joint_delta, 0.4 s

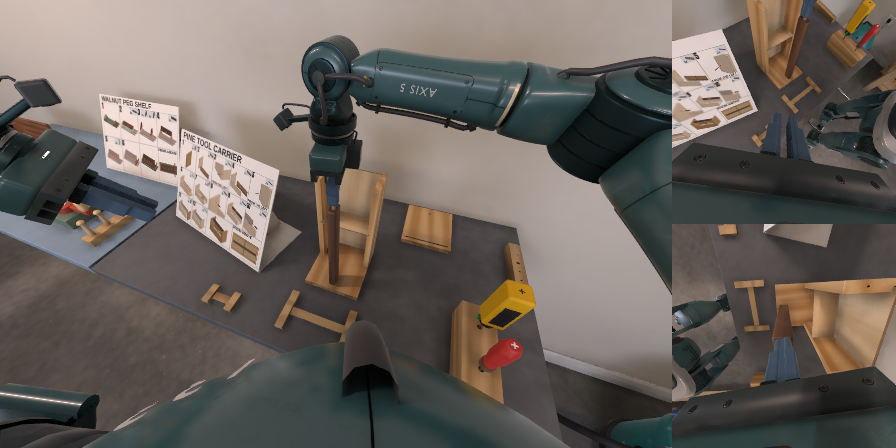R joints 101 5 -90 80 -80 93 -10, 452 48 306, 0 0 -100, 100 -9 0, 0. L joints 89 101 -72 125 124 -73 138, 340 314 356, 28 -57 -77, -91 -42 -2, 9. Torso joints 482. Base. Head 6 46. Camera 109 8 591, 70 7 -72, 10 -100 0

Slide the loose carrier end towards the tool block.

R524542517529522523535540 L499499500499499500500501 B500500500 E500500
